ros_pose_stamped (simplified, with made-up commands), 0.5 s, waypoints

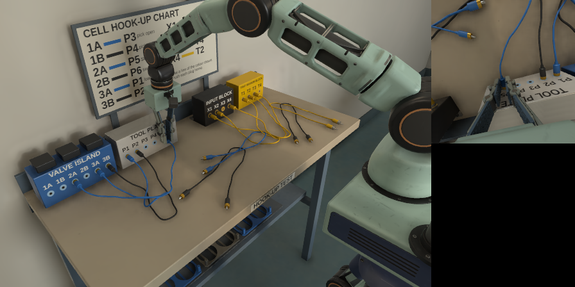R 683 117 58, 9 0 -100, 1 100 0, 13. Base. Camera -90 613 620, 61 -56 -55, -69 -72 -4
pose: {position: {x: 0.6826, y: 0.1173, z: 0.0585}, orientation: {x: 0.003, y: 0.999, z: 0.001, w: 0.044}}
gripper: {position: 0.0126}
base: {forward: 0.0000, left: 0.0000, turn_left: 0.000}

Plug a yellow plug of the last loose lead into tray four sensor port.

pose: {position: {x: 0.6820, y: 0.1171, z: 0.0583}, orientation: {x: 0.003, y: 0.999, z: 0.000, w: 0.043}}
gripper: {position: 0.0259}
base: {forward: -0.0005, left: 0.0002, turn_left: 0.000}
